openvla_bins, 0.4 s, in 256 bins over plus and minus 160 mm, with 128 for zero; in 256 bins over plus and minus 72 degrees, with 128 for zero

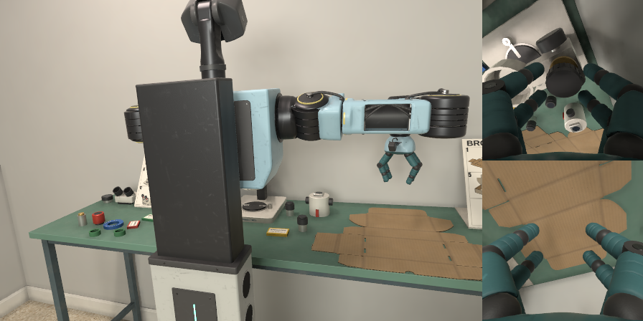R 495 53 1065, 7 98 20, -78 -7 62, 50, tips 19 -33 131, 19 33 131, -19 33 131, -19 -32 131. L 80 -6 1416, 10 98 20, 74 -20 64, 42, tips 18 30 131, 19 -28 131, -19 -28 131, -19 27 131. Base. Camera 1262, -7 -98 -20

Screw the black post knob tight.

128 128 129 128 128 128 113 128 128 128 128 128 128 128 128 128 128 128 128 128 128 129 123 56 115 98 129 126 129 128 128 128 128 128 128 128 128 128 128 128 128
